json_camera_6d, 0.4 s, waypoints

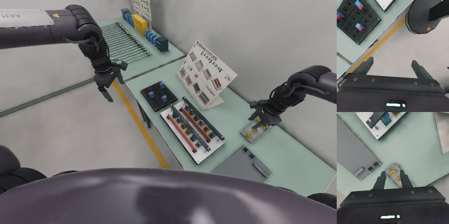R 428 55 602, -1 54 84, 0 -84 54, 39. L -252 -105 576, 1 55 84, -23 82 -53, 110. Base. Camera 700, 0 -54 -84
{"right": {"position": [0.428, 0.055, 0.602], "rotation": [-1.000, -0.003, -0.009, -0.002, -0.839, 0.545], "gripper": 0.039}, "left": {"position": [-0.252, -0.105, 0.576], "rotation": [0.974, 0.186, -0.129, -0.227, 0.817, -0.530], "gripper": 0.110}, "base": [0.000, 0.000, 0.000]}

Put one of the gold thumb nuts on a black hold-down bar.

{"right": {"position": [0.489, 0.087, 0.640], "rotation": [-0.999, 0.029, -0.021, -0.036, -0.840, 0.541], "gripper": 0.039}, "left": {"position": [-0.251, -0.105, 0.576], "rotation": [0.974, 0.186, -0.130, -0.227, 0.817, -0.531], "gripper": 0.110}, "base": [0.000, 0.000, 0.000]}
